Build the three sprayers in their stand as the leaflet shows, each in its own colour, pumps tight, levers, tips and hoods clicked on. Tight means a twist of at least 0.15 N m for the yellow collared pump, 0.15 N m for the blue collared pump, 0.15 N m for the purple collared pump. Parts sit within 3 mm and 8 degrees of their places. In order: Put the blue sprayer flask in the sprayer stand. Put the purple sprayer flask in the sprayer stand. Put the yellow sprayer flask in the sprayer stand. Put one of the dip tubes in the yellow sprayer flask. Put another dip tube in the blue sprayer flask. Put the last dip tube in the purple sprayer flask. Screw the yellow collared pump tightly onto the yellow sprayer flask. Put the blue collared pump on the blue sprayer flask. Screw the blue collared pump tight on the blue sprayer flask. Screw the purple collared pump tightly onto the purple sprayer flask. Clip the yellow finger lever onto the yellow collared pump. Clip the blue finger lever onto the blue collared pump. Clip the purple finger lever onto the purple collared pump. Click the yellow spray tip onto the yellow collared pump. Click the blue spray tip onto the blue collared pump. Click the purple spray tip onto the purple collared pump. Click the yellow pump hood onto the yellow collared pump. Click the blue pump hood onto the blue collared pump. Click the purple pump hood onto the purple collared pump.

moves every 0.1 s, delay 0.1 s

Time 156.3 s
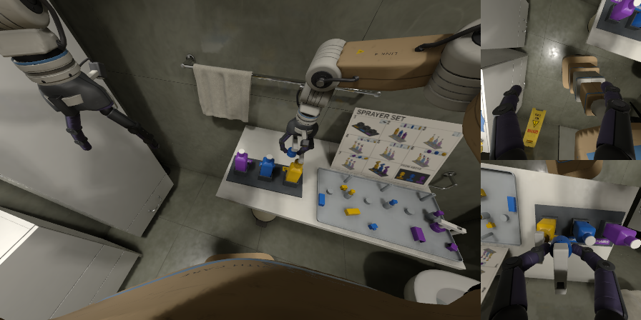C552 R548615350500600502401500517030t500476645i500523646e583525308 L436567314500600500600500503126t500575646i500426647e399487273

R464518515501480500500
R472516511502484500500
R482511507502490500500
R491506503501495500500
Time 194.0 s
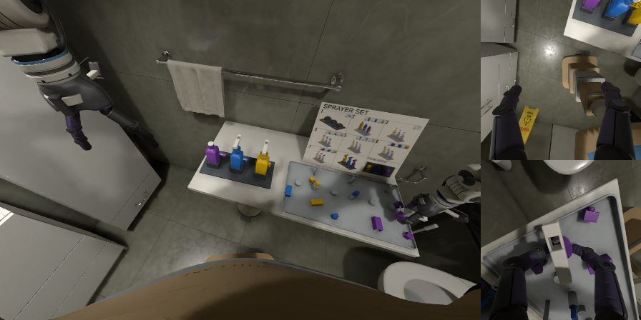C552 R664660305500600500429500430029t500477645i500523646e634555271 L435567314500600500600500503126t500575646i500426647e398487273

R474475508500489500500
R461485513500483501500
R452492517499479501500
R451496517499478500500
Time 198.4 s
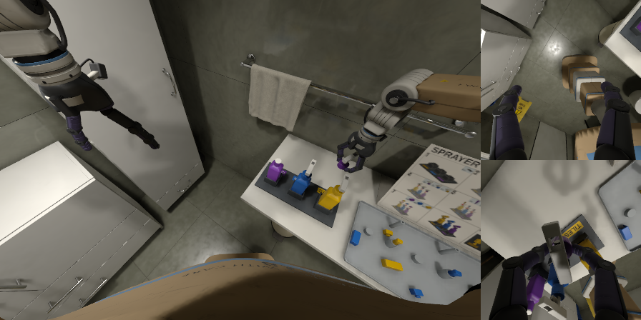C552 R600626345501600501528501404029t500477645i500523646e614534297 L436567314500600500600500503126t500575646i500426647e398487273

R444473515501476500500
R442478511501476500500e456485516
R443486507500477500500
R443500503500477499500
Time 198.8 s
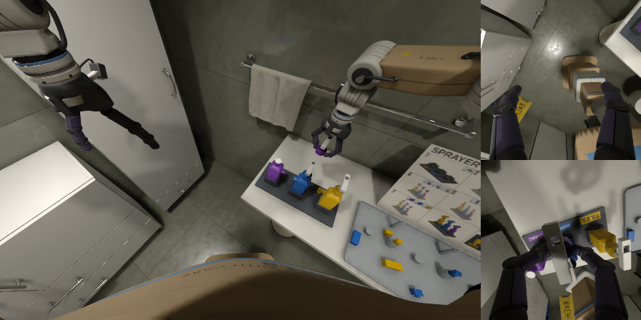C552 R576616353501600502560501420029t500477645i500523646e597527305 L436567314500600500600500503126t500575646i500426647e398487273

R443513500500478499500
R445519496500479500500
R452518494501482500500
R464513494501486500500
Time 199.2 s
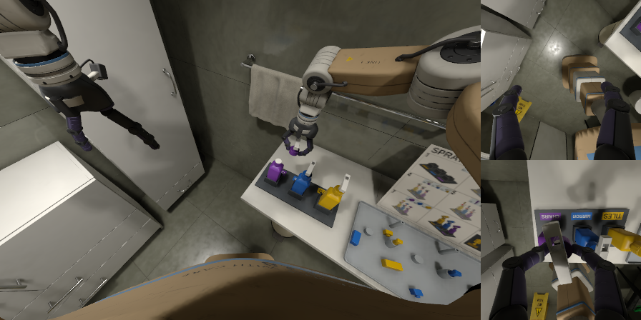C552 R552620354502600501583499444029t500477645i500523646e578529310 L436568314500600500600500503126t500575646i500426647e399487273

R475509494501490500500
R488504496
hold
hold
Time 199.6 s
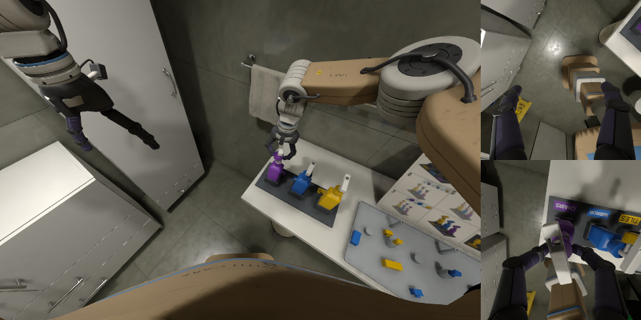C552 R540624353502600503590499457029t500477645i500523646e569532310 L436568314500600500600500503126t500575646i500426647e399487273

hold
hold
hold
R503498498
hold
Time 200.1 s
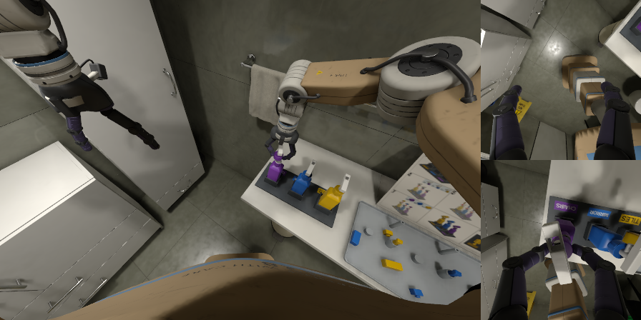C552 R540624353502600503590499457029t500477645i500523646e569532310 L436568314500600500600500503126t500575646i500426647e399488273

R503499498
hold
R501499498
hold
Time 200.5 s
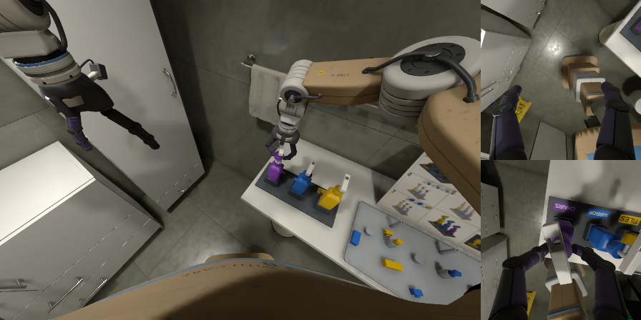C552 R541625353502600503590499457029t500477645i500523646e570532310 L436568314500600500600500503126t500575646i500426647e399488273

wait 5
R502501498
R503503497
R503505496
R503505497500499501500
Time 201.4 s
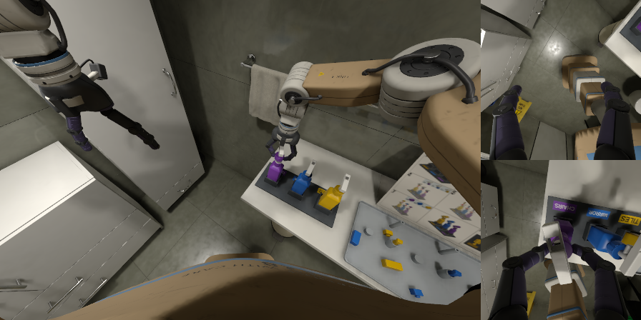C552 R542626352502600503590499457029t500477645i500523646e570533310 L436568314500600500600500503126t500575646i500426647e399488273

R502508497
R501510498
R501511498
R501510498
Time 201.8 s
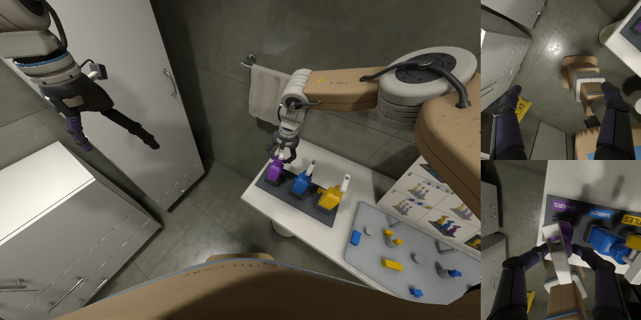C552 R542630352501600502591500458029t500477645i500523646e571535310 L436568314500600500600500503126t500575646i500426647e398488273

R501506498
hold
hold
R501499498500524500500t500516495i500476491
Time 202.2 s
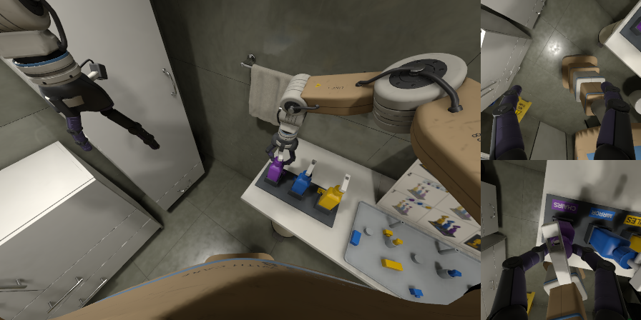C552 R542632352501600503591500458029t500477645i500523646e571537311 L436568314500600500600500503126t500575646i500426647e399488273

R502500498500548500500t500524490i500464483
R502500498500558500500t500528488i500460479
R502499498500560500500t500528487
R502500497500559500500e492509500
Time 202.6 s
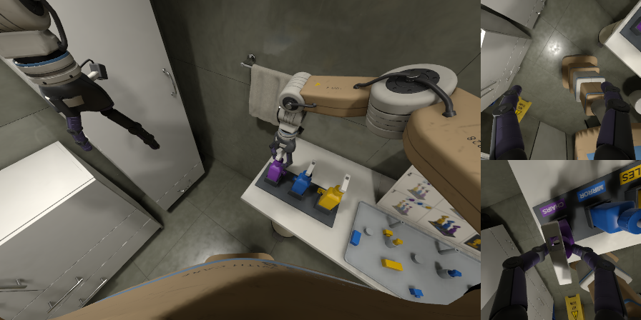C552 R542632352502600501546500411028t500477645i500522646e570540311 L436568314500600500600500503126t500575646i500426647e399488273

R502500497499560500500e491504499
R502500497499558500500
R501499497500558499500e492504499
R501500496500559499500e494501499
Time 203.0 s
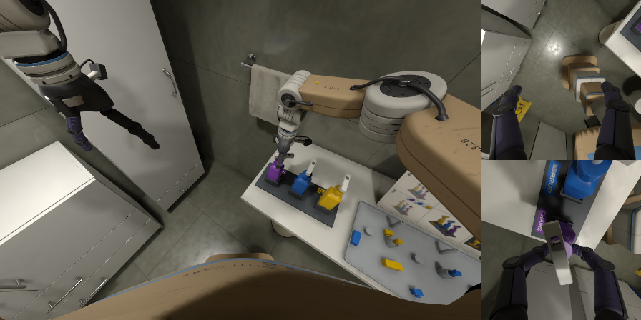C552 R542632352502600499462500408028t500478645i500522646e568543310 L436567314500600500600500503126t500575646i500426647e399487273

R501500496500559500500e497501500
R501500496500559501500e500502501
R501500496500559500500e499501501
R501500497500559500500e500502501
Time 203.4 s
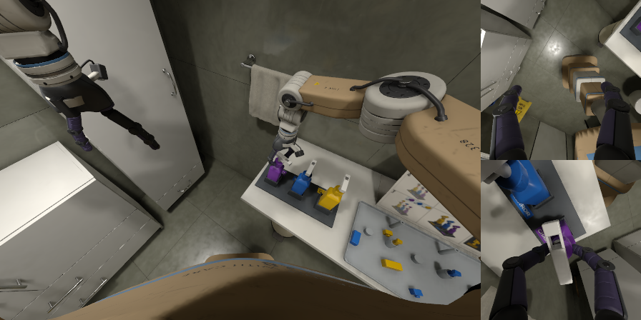C552 R542633351501600498405500469028t500478645i500522646e568543310 L436568314500600500600500503126t500575646i500426647e399488273

R500500497500560500500
R500500497500559501500e502503501
R501500497500558501500
R500500497499559501500e502503501
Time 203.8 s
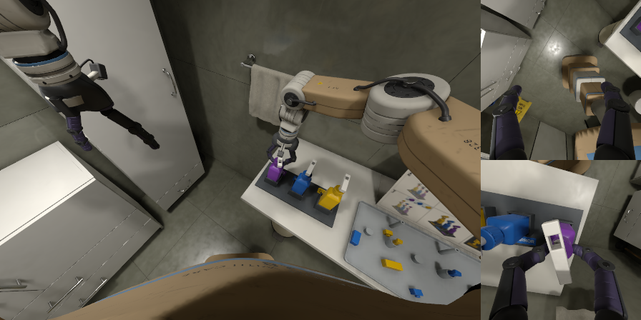C552 R542633351499600498415500553028t500478645i500523646e570544310 L436568314500600500600500503126t500575646i500426647e399488273

R501500498499559500500e500501500
R500500498500560500500e502500501
R500500498500559500500
R500500498500559500500
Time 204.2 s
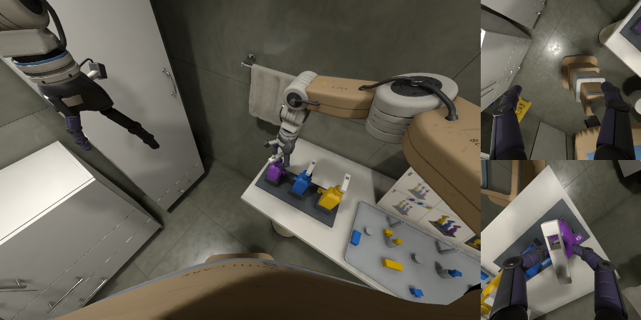C552 R541632351497600500485499599028t500478645i500523646e573543311 L436567314500600500600500503126t500575646i500426647e399487273

R501500498499555500500t500521492i500468486
R501500498499535500500t500507498i500488497
Rt500499500i500501500
R500499498500502500500t500497500i500503500
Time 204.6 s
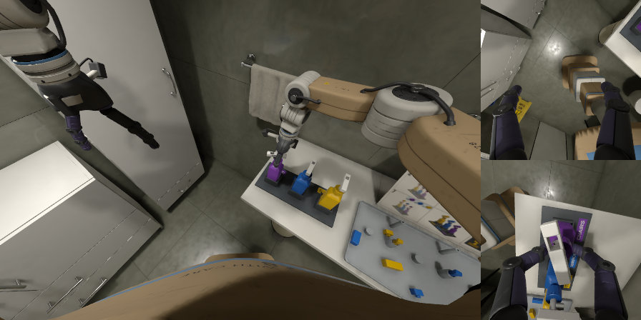C552 R541632352498600501547500588030t500477646i500523646e573546310 L436567314500600500600500503126t500575646i500426647e399487273

Rt500496500i500504500
Rt500496500i500503500
R501499498t500498500
Rt500499500
